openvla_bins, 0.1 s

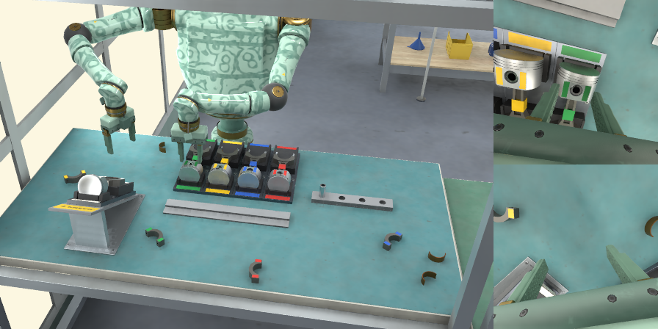R -426 -71 1924, 0 82 57, 60 -46 65, 90. L -186 -20 1880, -1 82 57, -99 -11 13, 50. Base. Camera 1152, 1 -82 -57

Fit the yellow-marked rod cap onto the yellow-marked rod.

112 135 124 128 137 134 209 135 123 124 128 131 130 115 128 128 128
